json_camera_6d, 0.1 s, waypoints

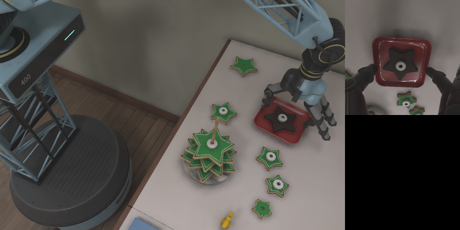R 360 -8 871, 0 58 81, 82 47 -33, 113, tips 0 -70 176, 30 125 157, 0 66 178, -30 125 157. Camera 759, 0 -58 -81
{"arm": {"position": [0.360, -0.008, 0.871], "rotation": [0.574, -0.666, 0.477, 0.819, 0.466, -0.334], "gripper": 0.113, "thumb": [0.000, -0.070, 0.176], "index": [0.030, 0.125, 0.157], "middle": [0.000, 0.066, 0.178], "ring": [-0.030, 0.125, 0.157]}}

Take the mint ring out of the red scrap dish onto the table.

{"arm": {"position": [0.360, -0.009, 0.870], "rotation": [0.572, -0.666, 0.479, 0.820, 0.464, -0.335], "gripper": 0.109, "thumb": [0.000, -0.069, 0.176], "index": [0.030, 0.125, 0.157], "middle": [0.000, 0.064, 0.178], "ring": [-0.030, 0.124, 0.158]}}
